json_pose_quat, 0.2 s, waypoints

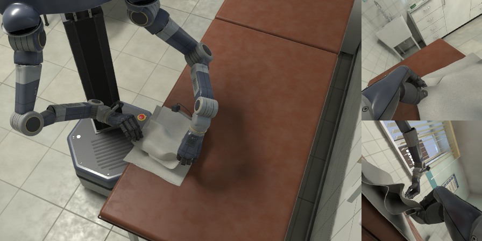R 368 69 760, 85 32 -42, 25 46 85, 0, tips 15 38 125, 21 53 126, 3 47 125, -13 47 122, -28 49 110. L 525 193 767, -10 -10 -99, -73 68 1, 0, tips 15 -37 125, 22 -53 126, 3 -51 125, -13 -48 122, -28 -49 110. Camera 1214 -85 2073, -53 21 -82, 36 93 0
{"right": {"position": [0.368, 0.069, 0.760], "rotation": [0.378, 0.352, 0.767, 0.382], "gripper": 0.000, "thumb": [0.015, 0.038, 0.125], "index": [0.021, 0.053, 0.126], "middle": [0.003, 0.047, 0.125], "ring": [-0.013, 0.047, 0.122], "little": [-0.028, 0.049, 0.110]}, "left": {"position": [0.525, 0.193, 0.767], "rotation": [0.067, 0.398, -0.915, 0.026], "gripper": 0.000, "thumb": [0.015, -0.037, 0.125], "index": [0.022, -0.053, 0.126], "middle": [0.003, -0.051, 0.125], "ring": [-0.013, -0.048, 0.122], "little": [-0.028, -0.049, 0.110]}}

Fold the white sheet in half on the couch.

{"right": {"position": [0.380, 0.056, 0.745], "rotation": [0.387, 0.350, 0.766, 0.376], "thumb": [0.019, 0.074, 0.106], "index": [0.019, 0.031, 0.116], "middle": [0.005, 0.038, 0.120]}, "left": {"position": [0.538, 0.181, 0.751], "rotation": [0.064, 0.398, -0.915, 0.027], "thumb": [0.020, -0.072, 0.107], "index": [0.019, -0.032, 0.116], "middle": [0.005, -0.041, 0.120], "ring": [-0.013, -0.047, 0.122]}}
